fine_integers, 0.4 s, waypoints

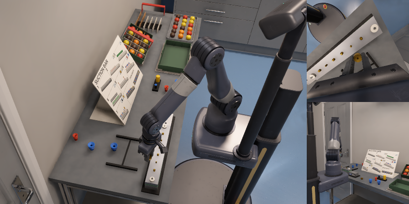R 347 290 102, 1 0 -100, 34 94 0, 24. Base. Camera 204 1053 1213, 13 -70 -71, -97 -22 5
34694,28959,10222,5335,30878,-26,2399,0,0,0

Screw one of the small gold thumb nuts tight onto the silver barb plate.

30432,35938,11337,-2648,31280,44,1476,-1,19,0
